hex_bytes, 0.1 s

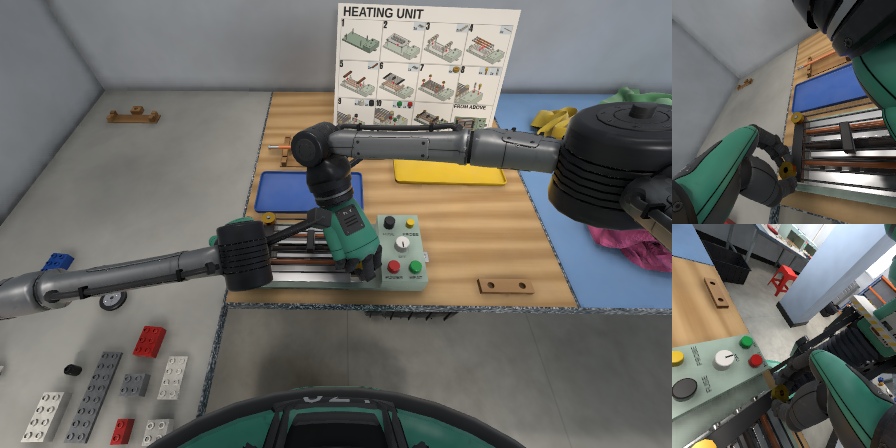R 39 485 256, 0 100 0, 51 0 -86, 18, tips 15 30 124, 24 63 125, 6 63 125, -10 43 56, -22 42 51. L -138 486 258, 0 100 0, 51 0 -86, 17, tips 16 -30 124, 23 -62 125, 6 -63 125, -10 -43 56, -22 -42 51. Base. Head 0 52. Camera 1362, 0 82 57, 100 0 0

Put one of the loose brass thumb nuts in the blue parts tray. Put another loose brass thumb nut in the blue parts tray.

8008017CF800800800F8B7FF7F28018008008008008008008008008008008008007FB8087D6800800800F9E800800800800800800800800800800800800800800800800800800800800
